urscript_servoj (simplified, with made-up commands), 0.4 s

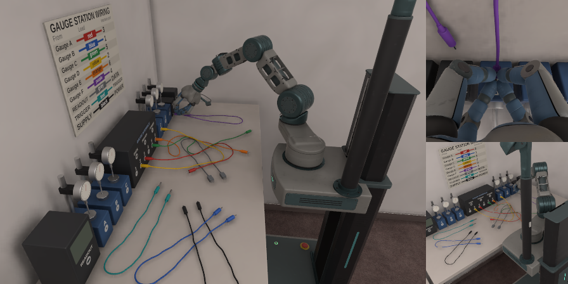R joints 78 -44 41 87 -24 17 -68, 638 -380 923, 63 3 -78, 52 73 44, 6, tips 0 -15 155, 14 0 154, 0 10 153, -10 0 153. Torso joints 589. Base. Camera 287 956 1566, 11 -85 -52, -99 -13 0
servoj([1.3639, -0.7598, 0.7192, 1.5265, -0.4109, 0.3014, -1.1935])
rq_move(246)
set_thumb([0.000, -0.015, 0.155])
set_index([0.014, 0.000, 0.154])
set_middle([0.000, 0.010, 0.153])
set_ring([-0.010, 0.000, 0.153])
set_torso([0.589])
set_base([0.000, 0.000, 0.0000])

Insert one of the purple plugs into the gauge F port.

servoj([1.3578, -0.7554, 0.7260, 1.5176, -0.4104, 0.3012, -1.1909])
rq_move(254)
set_thumb([0.000, -0.009, 0.151])
set_index([0.004, 0.000, 0.149])
set_middle([0.000, 0.002, 0.149])
set_ring([-0.003, 0.000, 0.148])
set_base([0.000, 0.000, -0.0002])
